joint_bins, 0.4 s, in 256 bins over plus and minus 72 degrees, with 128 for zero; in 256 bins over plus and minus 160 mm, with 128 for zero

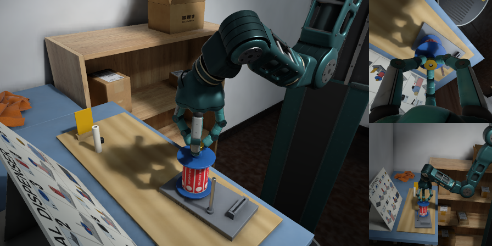R joints 15 10 108 -40 -103 -118, 407 -161 1007, 0 0 -100, 5 100 0, 24, tips 0 -19 151, 17 10 151, -19 11 152. Torso joints 842. Camera 827 84 1344, -72 -48 -51, -57 82 4

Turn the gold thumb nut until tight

128 127 130 130 131 123 46 128 118 132 139 134 133 114 136 135 128
